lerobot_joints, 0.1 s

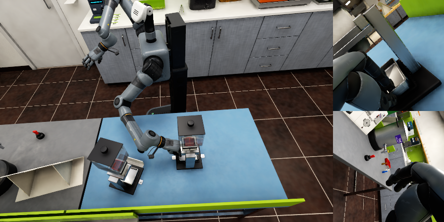R joints 148 69 -119 132 -115 46 -127, 477 -49 1018, 54 -25 -80, 66 72 22, 86, tips 16 -4 124, 28 98 125, 6 98 124, -17 98 121. L joints 54 9 117 104 -100 -62 69, 28 631 774, -28 9 -96, 93 -23 -30, 0, tips 17 -39 123, 24 -53 125, 6 -53 124, -13 -52 121. Torso joints 529. Base. Camera 117 1032 1707, -7 -62 -78, -98 20 -7
{"right_j1.pos": 148.0, "right_j2.pos": 68.8, "right_j3.pos": -119.2, "right_j4.pos": 132.4, "right_j5.pos": -114.6, "right_j6.pos": 46.4, "right_j7.pos": -126.9, "right_grip.pos": 90, "right_thumb_x.pos": 16.4, "right_thumb_y.pos": -4.4, "right_thumb_z.pos": 123.8, "right_index_x.pos": 28.3, "right_index_y.pos": 97.9, "right_index_z.pos": 124.8, "right_middle_x.pos": 5.6, "right_middle_y.pos": 98.2, "right_middle_z.pos": 124.3, "right_ring_x.pos": -17.2, "right_ring_y.pos": 98.3, "right_ring_z.pos": 121.2, "left_j1.pos": 53.8, "left_j2.pos": 9.3, "left_j3.pos": 116.8, "left_j4.pos": 104.0, "left_j5.pos": -100.2, "left_j6.pos": -61.5, "left_j7.pos": 68.6, "left_grip.pos": 0, "left_thumb_x.pos": 16.8, "left_thumb_y.pos": -38.8, "left_thumb_z.pos": 123.0, "left_index_x.pos": 24.0, "left_index_y.pos": -52.7, "left_index_z.pos": 125.2, "left_middle_x.pos": 5.6, "left_middle_y.pos": -52.9, "left_middle_z.pos": 124.1, "left_ring_x.pos": -13.0, "left_ring_y.pos": -51.6, "left_ring_z.pos": 121.1, "t1.pos": 529.5, "forward.pos": 0.0, "left.pos": 0.0, "turn_left.pos": 0.0}

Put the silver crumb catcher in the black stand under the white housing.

{"right_j1.pos": 148.0, "right_j2.pos": 68.7, "right_j3.pos": -119.1, "right_j4.pos": 132.3, "right_j5.pos": -114.5, "right_j6.pos": 46.5, "right_j7.pos": -126.8, "right_grip.pos": 89, "right_thumb_x.pos": 16.5, "right_thumb_y.pos": -4.4, "right_thumb_z.pos": 123.8, "right_index_x.pos": 28.3, "right_index_y.pos": 97.2, "right_index_z.pos": 124.4, "right_middle_x.pos": 5.6, "right_middle_y.pos": 97.5, "right_middle_z.pos": 124.3, "right_ring_x.pos": -17.4, "right_ring_y.pos": 98.4, "right_ring_z.pos": 121.2, "left_j1.pos": 53.3, "left_j2.pos": 9.3, "left_j3.pos": 116.8, "left_j4.pos": 103.2, "left_j5.pos": -100.8, "left_j6.pos": -61.8, "left_j7.pos": 69.2, "left_grip.pos": 0, "left_thumb_x.pos": 16.8, "left_thumb_y.pos": -40.2, "left_thumb_z.pos": 122.5, "left_index_x.pos": 24.0, "left_index_y.pos": -51.2, "left_index_z.pos": 124.7, "left_middle_x.pos": 5.6, "left_middle_y.pos": -52.9, "left_middle_z.pos": 124.1, "left_ring_x.pos": -13.0, "left_ring_y.pos": -51.6, "left_ring_z.pos": 121.1, "t1.pos": 529.5, "forward.pos": 0.0, "left.pos": 0.0, "turn_left.pos": 0.0}
